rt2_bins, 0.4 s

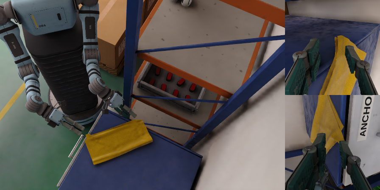R 629 -9 1152, 63 65 -41, -29 -30 -91, 22. L 618 253 1124, 57 54 -62, 45 43 78, 43. Camera 1025 68 2367, -36 21 -91, 33 94 8

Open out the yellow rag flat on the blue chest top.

0 124 124 119 130 125 131 208 128 128 128 128 128 128 165
